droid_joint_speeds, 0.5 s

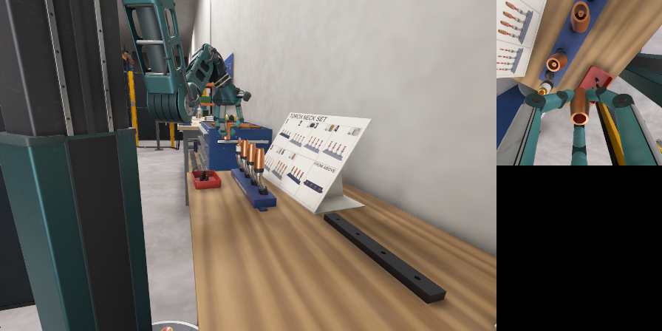R joints -100 12 118 -36 -105 -136, 79 370 193, 0 0 -100, -78 -63 0, 23, tips 0 -18 152, 17 10 151, -18 11 152. Torso joints 813. Base. Camera 415 -341 283, -32 91 -26, 94 34 4

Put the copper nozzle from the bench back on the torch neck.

[0.14, 0.38, -0.51, 0.11, 0.19, -0.03, 0.95, 0.000, 0.000, 0.000, 0.000, 0.000, 0.000, 0.000, 0.000, 0.000, 0.000, 0.000, 0.000, 0.000]
